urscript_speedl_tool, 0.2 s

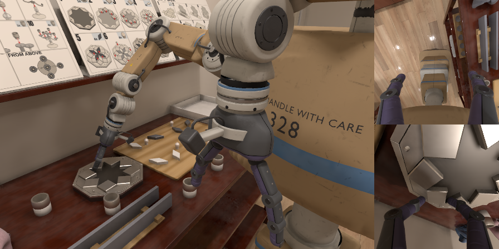R -315 475 746, -44 89 -8, 18 0 -98, 45, tips 0 -32 146, 0 30 147. L 66 244 279, 0 100 0, -64 0 77, 126, tips 0 75 146, 0 -74 147. Base. Camera 1276, 0 40 92, 100 -1 0

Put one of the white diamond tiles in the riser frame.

speedl(in_tool([-0.018, 0.001, -0.040, 0.00, 0.00, 0.00]), a=5) # right
rq_move(163) # right
set_thumb([0.000, 0.000, 0.000]) # right
set_index([0.000, 0.000, 0.000]) # right
speedl(in_tool([0.000, 0.000, 0.000, 0.00, 0.00, 0.00]), a=5) # left
rq_move(0) # left
set_thumb([0.000, 0.000, 0.000]) # left
set_index([0.000, 0.000, 0.000]) # left
set_base([0.000, 0.000, 0.00])
